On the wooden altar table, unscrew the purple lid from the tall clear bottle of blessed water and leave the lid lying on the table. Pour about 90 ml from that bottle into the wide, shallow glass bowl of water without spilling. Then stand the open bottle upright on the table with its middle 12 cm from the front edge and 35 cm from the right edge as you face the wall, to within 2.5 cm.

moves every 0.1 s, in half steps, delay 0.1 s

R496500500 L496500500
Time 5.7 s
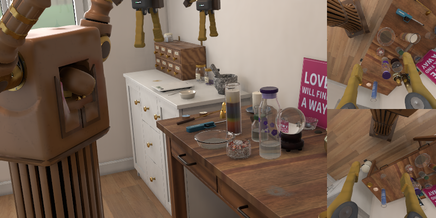C515 R489537563500600500543500590100e434488510 L536546649500600500543500590100e459468648

R502504496498502496500 L502502498
R514512484494504492500 L512510492500496500500
R535528463484508484500 L532528478500492498500
R559546437476514476500 L555546465500486498500
R579560415469520466500 L575564451500482498500
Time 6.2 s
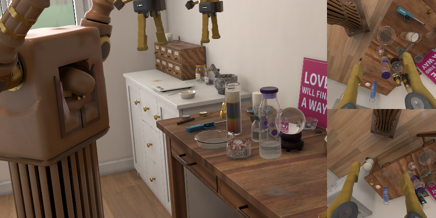C515 R494541558507599493547503588100e434489509 L541550646500600500540500592100e464470646

R592570399463522459500 L589576443500480498500
R596572395459522455500 L595582439498480496500
R596572395459520455500 L597584437498478496500
R594570401459516453500 L597584437498478496500
R591568409461510449500 L595584437500478496500
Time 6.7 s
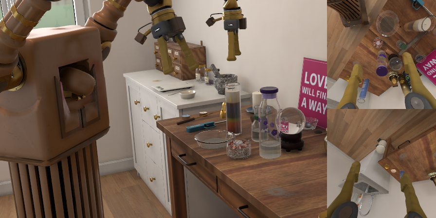C515 R514556537532588464561510578100e437491510 L561566634501600500526500597100e485483637

R587564417461500445500 L587578441500480496500
R583562427461492443500 L577570447498482496500
R575560441463484443500 L557554459498484496500
R569560457465478445500 L538538473
R556562479469470450500 L520522484
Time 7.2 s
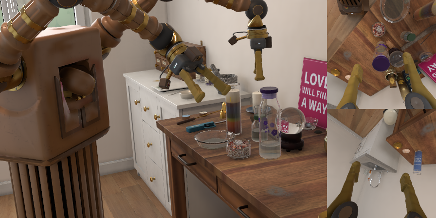C515 R532569522562557447561507579100e443496515 L577580624502600500513500599100e499500630

R542568501475460454500
R528574526481452458500 L498502498500498498500
R517578546485444462500
R501582564489440466500
R485584576490438472500
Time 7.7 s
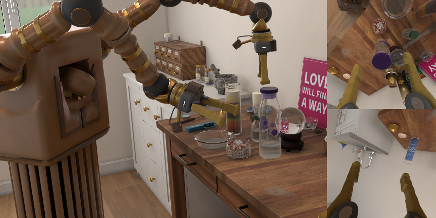C515 R539584526590528465535504594100e451509515 L578581623503600500512500599100e500503629

R463588587496436480500
R443592595500434486500
R426594601504432492500
R414596603506432496500
R412590601506436500500
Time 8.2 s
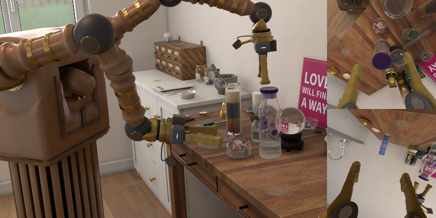C515 R528603544598518509490503599100e456524512 L578581623503600500512500599100e500503629

R419582593506442500500
R433564575504454500500
R451546555502466500500
R469526534502480500500
hold
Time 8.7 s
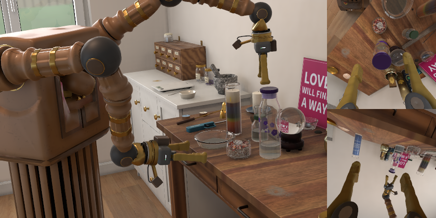C515 R516616558590517539460500592100e458535512 L578581623503600500512500599100e500503629

hold
R496500502500498500500
hold
hold
hold
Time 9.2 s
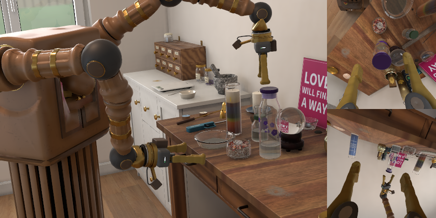C515 R515617559590517541458500591100e458536512 L578581623503600500512500599100e500503629

hold
R496496504 L492496504
R494496504
hold
hold
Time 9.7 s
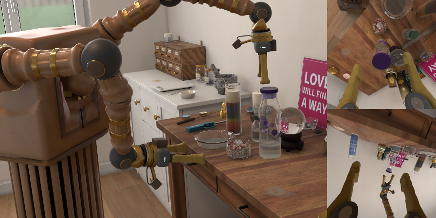C515 R515617559590517541458500591100e458536512 L578581623503600500512500599100e500502629

hold
L496504502500500498488
L498512500
L504528498
R498498502 L508542496
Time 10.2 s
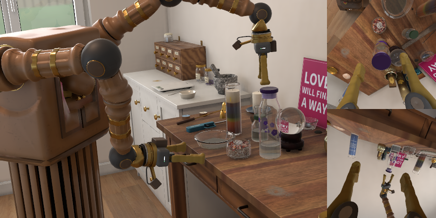C515 R515617559590517541458500591100e458536512 L579583623504600500512500599088e501503629

L510548496
L510546496
L506534498
L500522498
L496512500
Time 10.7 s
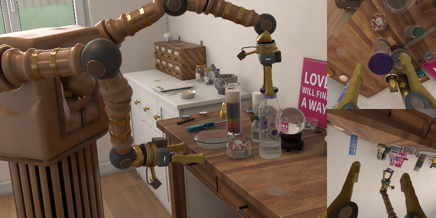C515 R515617559590517541458500591100e458535512 L582591622503600500512500599088e504511629

hold
hold
L492498502500500500460
L492498502500500500460
L492498502500500500460
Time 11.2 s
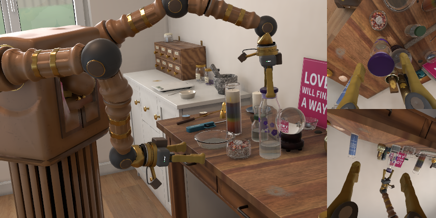C515 R515616559590517541458500591100e458535512 L583592622503600500512500599075e505512629

L492500502500500500460
L492500502500500500460
L490500502498500500490
L490498504498500500490
L490498504498500500490
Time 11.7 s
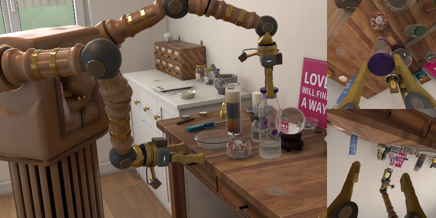C515 R515616559590517541458500591100e458535512 L583592622503600500512500599056e505512629

hold
hold
hold
hold
hold
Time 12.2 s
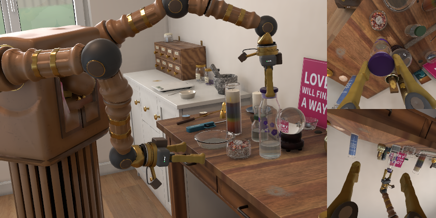C515 R515617559590517541458500591100e458535512 L583592622503600499512500599056e505512629

hold
L490500500
hold
hold
L486490502
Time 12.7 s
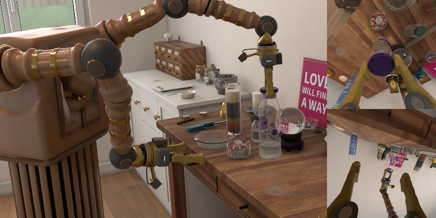C515 R515616559590517541458500591100e458535512 L583592622503600500512500599056e505512629

L482478504
L476454504
L470430504500502498500
L466418497502510498500
L460422491500524498500
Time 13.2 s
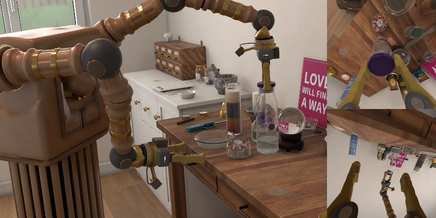C515 R515616559590517541458500591100e458535512 L579584622504600499514500599056e501504629

L456438479500544500500
L453454465500566500500
L449470451500588500500
L447482443500606500500
L445492437500616500500
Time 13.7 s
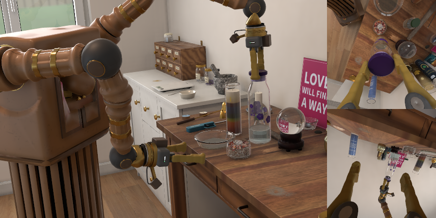C515 R515617559590517541458500591100e458535512 L571575614503600498558500581056e494494630

L445494437500620500500
L443496435500620500500
L443494435500620500500e512518482
Re498512490 L443494435500620500500
L443494435500620500500
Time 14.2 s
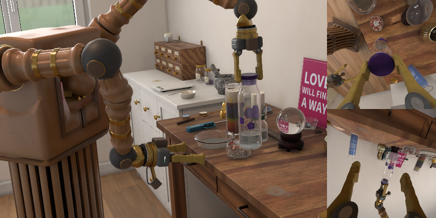C515 R515616559590517541458500591100e458536512 L561575601501600497600500509056e490490630

L445494435500620500500
L445496435500620500500
L445496437500620500500
L445496437498620500500
L443496437498620500500
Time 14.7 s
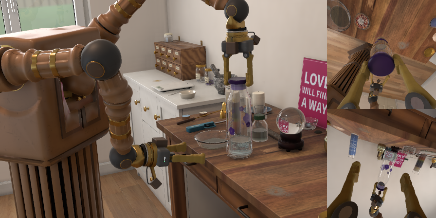C515 R515617559590517541458500591100e458536512 L550575587498600498572500430056e490489630

L445494437500620500500
L445494437500618500500
L447496439500614500500
L453496445500600500500
L461496455500584500500
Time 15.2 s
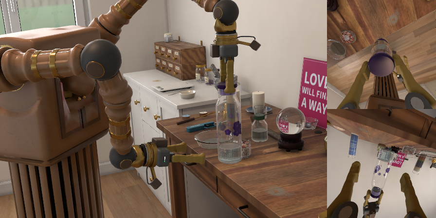C515 R515617559590517541458500591100e458536512 L540575574497600500497500400056e491490629

L470496470500562500500
L478494480500542500500
hold
L492494498500510500500
hold
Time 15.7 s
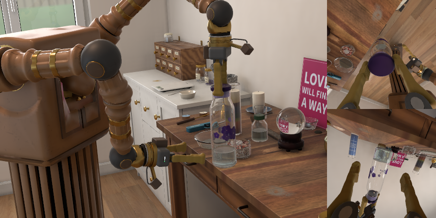C515 R515617559590517541458500591100e458536512 L537575569497600501467500405056e491491627

hold
hold
hold
hold
R506498506
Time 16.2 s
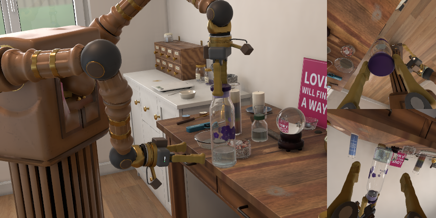C515 R515617559590517541458500591100e458536512 L537575569497600501467500406056e491491627

R518498512
R540498523
R560498533
R577496539e508528522
R585496543e506542512
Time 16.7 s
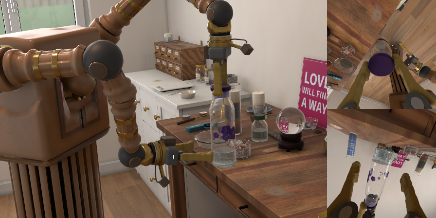C515 R524617564590517541458500591100e459537515 L537575569497600501467500406056e491491627

R579496539e506546512
R568496533e506542516
R548496527e504536512
R534496521e502536504 Le518532476
R520496512e498534492
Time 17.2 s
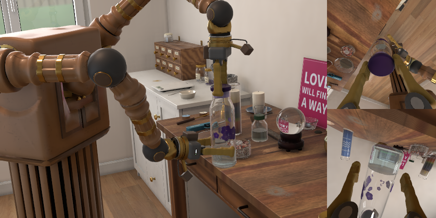C515 R538617570590517541458500591100e460542518 L537575569497600501467500406056e491492627

R510496506e498532490
R502498504
hold
R498496504
R496496504500500500460
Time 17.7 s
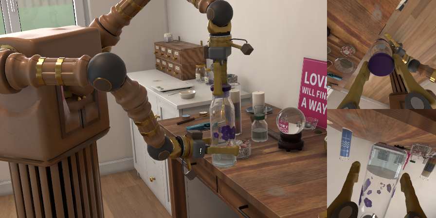C515 R540617571590518541458500591100e460544517 L537575569497600501467500406056e491491627

R496496504500500500460
R496496504500500500460
R496496504500500498460
R496496502500500498460
R496496502500498498490
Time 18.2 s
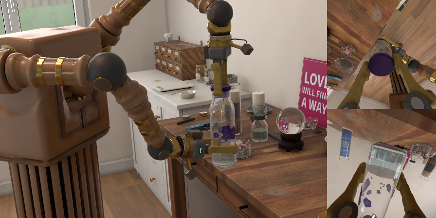C515 R540617571590517541459500591071e460544517 L537575569497600501467500406056e491491627

R496496502500498500490
R496496502500500500490
hold
hold
hold
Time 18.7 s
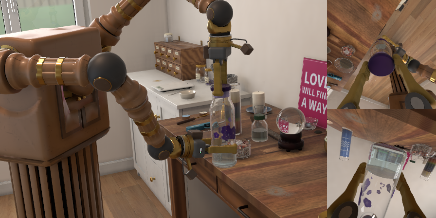C515 R540617571590518541459500591071e460544517 L537575569497600501467500406056e491491627

hold
hold
L494496502500492500500
L494496502500482500500
L494496502500462500500
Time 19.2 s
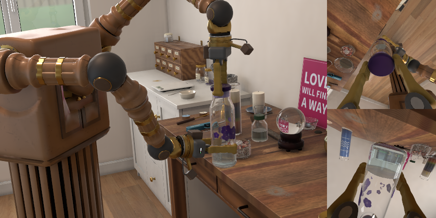C515 R540617571589517542457500590071e460544517 L537575569497600501469500405056e491491627

L496496500500440500500
L496496502498414500500
L496496502498396500500
L496496502498382500500
L494496502500376500500
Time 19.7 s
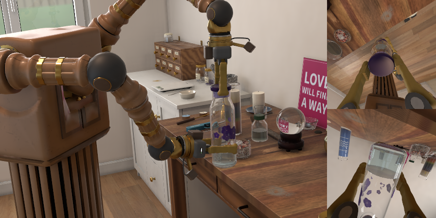C515 R540617571589518541458501591071e460544517 L537575569497600499525499403056e488488624

L494494500500376500500
L494494500500376500500
L496494500500376500500
L496496502500376502500
L496496502500376502500e493520440
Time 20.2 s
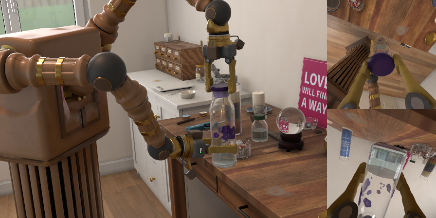C515 R540617571590518541458500591071e460544517 L537575569499600497591499458056e481485617

L496494502500376500500
L496494502500376500500
L496494502500376500500
L496494502498376502500
L496494502498376500500
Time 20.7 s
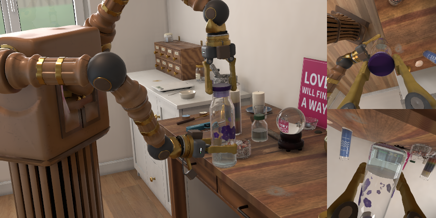C515 R540617571590518541458501591071e460544517 L537575569502600497590499543056e473483607

L494494502498376500500e509534456
L494494502500376500500e518534468
L496494502498376502500e528532482
L496494504498376502500e534530489
L496494504498376500500e536530493
